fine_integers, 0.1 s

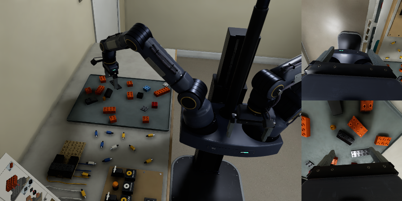R -189 -640 73, 0 1 -100, -79 -61 -1, 110. L 307 -21 264, 0 0 -100, 0 -100 0, 110. Base. Camera 945 -304 906, -77 -7 -64, -12 99 4
-18900,-63960,7333,-28098,13839,53,10996,30749,-2090,26426,-31403,-1,24,11000,0,0,0

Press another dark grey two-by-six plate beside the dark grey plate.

-22827,-63360,6191,-28527,13081,104,10996,30727,-2083,26430,-31410,-3,5,11000,-25,1,6
